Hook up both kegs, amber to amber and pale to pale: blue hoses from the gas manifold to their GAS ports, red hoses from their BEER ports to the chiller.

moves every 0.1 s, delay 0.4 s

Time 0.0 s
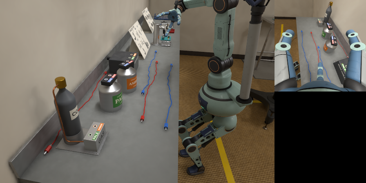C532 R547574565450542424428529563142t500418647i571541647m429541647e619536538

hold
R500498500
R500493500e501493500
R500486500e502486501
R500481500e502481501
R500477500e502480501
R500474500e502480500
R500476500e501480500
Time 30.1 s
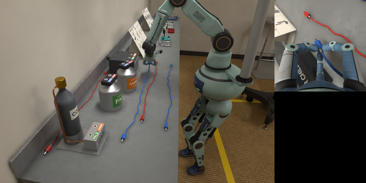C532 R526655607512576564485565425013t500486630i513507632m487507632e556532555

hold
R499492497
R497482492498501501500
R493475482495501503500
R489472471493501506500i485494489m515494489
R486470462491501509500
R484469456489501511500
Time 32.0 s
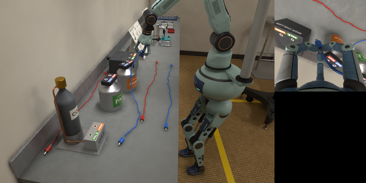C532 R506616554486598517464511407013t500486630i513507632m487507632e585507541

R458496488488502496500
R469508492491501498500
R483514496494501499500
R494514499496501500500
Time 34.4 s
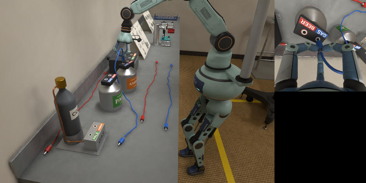C532 R476614535487598482458478412013t500485631i512508632m488508632e564522542

Ri487492489
R500501500
R500503499500500501500
R500504499
R500505500
R500506500
R500506500
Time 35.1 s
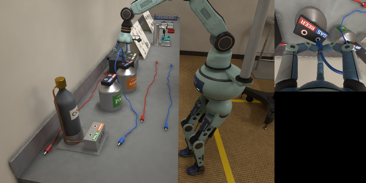C532 R476614535487597482458478412013t500485631i512508632m488508632e564522542

R500506500
R500508500
R500509500
R499508500
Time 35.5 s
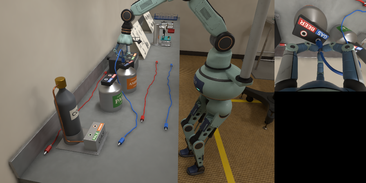C532 R476616534486597482458478412013t500485631i512508632m488508632e563522542

R500510500
R500511500
R500512500
R499513500t500508495i488492491m512492491
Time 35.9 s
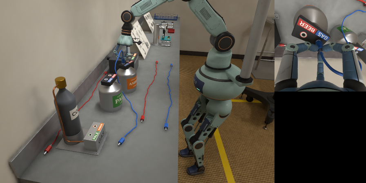C532 R476618534486597482458478412013t500485631i512508631m488508632e563523542

hold
hold
hold
hold
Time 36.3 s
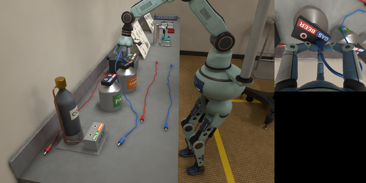C532 R476620535486597482458477412013t500485631i512508630m488508631e563523542

R500503500t500504498i494496497m507496496
R500498501500500500500t500500501i499500500m501500500
R499496501500500501500t500498500i502501500m498501500
R499494501t500495500i504502500m496502500
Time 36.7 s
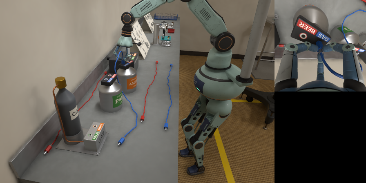C532 R476620535486597482458477412014t500485631i512508630m488508631e562523542

R500494500t500491500i507504500m492504500
R501494501t500492501i507504501m493503501
R502490504m494502501
R504484509t500498501i503501501
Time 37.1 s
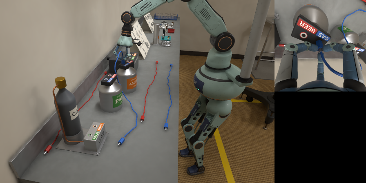C532 R475619535485597482458477412015t500484631i513508631m487509631e563523542

R505471514499502500500i502500501m498501501
R506458518498506500500
R502458519496515501500
R496465519494523502500
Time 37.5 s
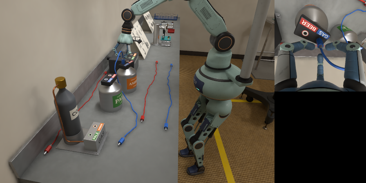C532 R476615536485597482458477412031t500476632i520512631m480512632e564522543

R488478518492526503500
R481487517491528505500
R478497515489528506500
R477503513488528506500
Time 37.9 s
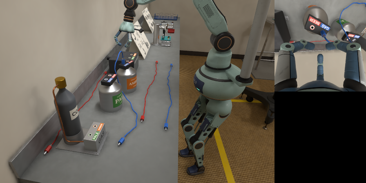C532 R477597544479596480441471424033t500475632i521512632m479512632e572515546

R477508511487527506500
R477511508486526507500
R479514507484526506500
R481516506483526505500
